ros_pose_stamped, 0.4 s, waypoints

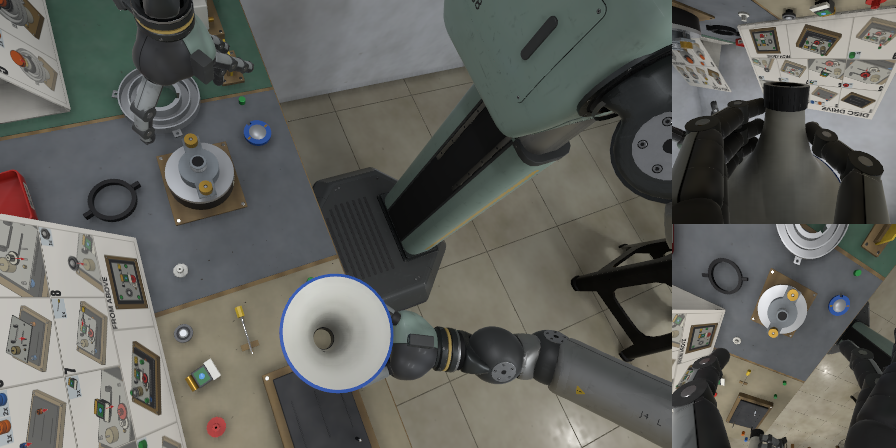R 521 -77 240, -1 0 -100, -85 -52 1, 115, tips 0 -67 145, 23 102 129, 0 65 147, -23 103 129. L 427 282 174, 89 -44 -12, 45 89 3, 38, tips 0 29 145, 23 -25 147, 0 -27 147, -23 -34 146. Base. Camera 550 296 766, -30 -26 -92, -92 35 20
right_pose: {position: {x: 0.5210, y: -0.0766, z: 0.2402}, orientation: {x: 0.872, y: -0.490, z: -0.002, w: 0.002}}
right_gripper: {position: 0.1148}
right_thumb: {thumb_x: 0.0000, thumb_y: -0.0673, thumb_z: 0.1450}
right_index: {index_x: 0.0230, index_y: 0.1022, index_z: 0.1289}
right_middle: {middle_x: 0.0000, middle_y: 0.0651, middle_z: 0.1467}
right_ring: {ring_x: -0.0230, ring_y: 0.1027, ring_z: 0.1292}
left_pose: {position: {x: 0.4269, y: 0.2817, z: 0.1743}, orientation: {x: 0.184, y: 0.724, z: -0.141, w: 0.649}}
left_gripper: {position: 0.0382}
left_thumb: {thumb_x: 0.0000, thumb_y: 0.0291, thumb_z: 0.1445}
left_index: {index_x: 0.0230, index_y: -0.0250, index_z: 0.1466}
left_middle: {middle_x: 0.0000, middle_y: -0.0268, middle_z: 0.1468}
left_ring: {ring_x: -0.0230, ring_y: -0.0336, ring_z: 0.1462}
base: {forward: 0.0000, left: 0.0000, turn_left: 0.000}

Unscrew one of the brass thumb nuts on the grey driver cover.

right_pose: {position: {x: 0.5208, y: -0.0967, z: 0.1839}, orientation: {x: 0.631, y: -0.776, z: -0.002, w: 0.001}}
right_gripper: {position: 0.0871}
right_thumb: {thumb_x: 0.0000, thumb_y: -0.0554, thumb_z: 0.1452}
right_index: {index_x: 0.0230, index_y: 0.1023, index_z: 0.1288}
right_middle: {middle_x: 0.0000, middle_y: 0.0476, middle_z: 0.1467}
right_ring: {ring_x: -0.0230, ring_y: 0.1019, ring_z: 0.1296}
left_pose: {position: {x: 0.4270, y: 0.2815, z: 0.1745}, orientation: {x: 0.184, y: 0.724, z: -0.141, w: 0.649}}
left_gripper: {position: 0.0232}
left_thumb: {thumb_x: 0.0000, thumb_y: 0.0198, thumb_z: 0.1421}
left_index: {index_x: 0.0230, index_y: -0.0197, index_z: 0.1455}
left_middle: {middle_x: 0.0000, middle_y: -0.0188, middle_z: 0.1448}
left_ring: {ring_x: -0.0230, ring_y: -0.0288, ring_z: 0.1456}
base: {forward: 0.0001, left: 0.0001, turn_left: 0.000}
